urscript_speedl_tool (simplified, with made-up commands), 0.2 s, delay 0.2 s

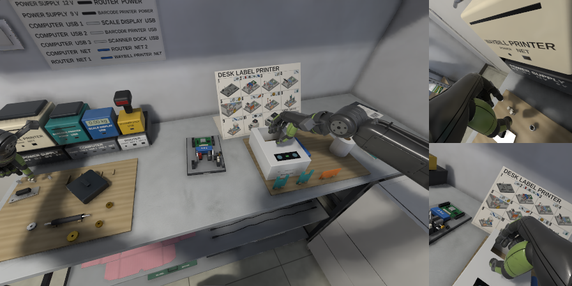R 217 411 470, -31 94 16, -32 -26 91, 30, tips 15 24 124, 21 69 126, 4 69 125, -12 70 122, -28 72 109. L -668 505 372, 0 100 0, 97 0 -24, 21, tips 15 -22 124, 15 -72 125, 7 -44 74, -10 -40 66, -21 -39 60. Base. Head 0 44. Camera 1383, 0 69 72, 100 0 0

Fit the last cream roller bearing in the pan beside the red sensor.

right: speedl(in_tool([0.000, 0.000, 0.000, 0.00, 0.00, 0.00]), a=5)
right: rq_move(176)
right: set_thumb([0.000, 0.000, 0.000])
right: set_index([0.000, 0.000, 0.000])
right: set_middle([0.000, 0.000, 0.000])
right: set_ring([0.000, 0.000, 0.000])
right: set_little([0.000, 0.000, 0.000])
left: speedl(in_tool([0.000, 0.002, 0.018, 0.00, 0.00, -0.30]), a=5)
left: rq_move(200)
left: set_thumb([0.000, 0.000, 0.000])
left: set_index([0.000, 0.000, 0.000])
left: set_middle([0.000, 0.000, 0.000])
left: set_ring([0.000, 0.000, 0.000])
left: set_little([0.000, 0.000, 0.000])
set_base([0.000, 0.000, 0.00])
set_head([0.00, 0.00])
